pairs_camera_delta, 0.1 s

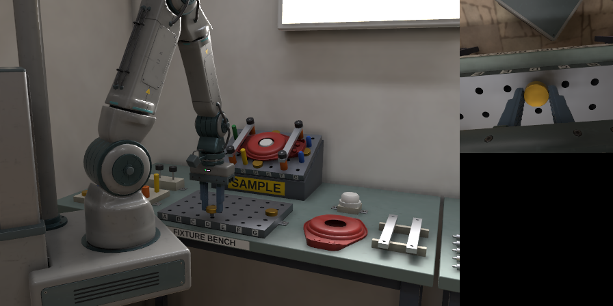R -47 144 1219, 0 98 22, -90 -9 42, 33. Base. Camera 455, 0 -98 -22

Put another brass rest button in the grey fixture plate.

position x=+0 y=+3 z=+1 grip=-33 | base forward=+0 left=+0 turn_left=+0.0
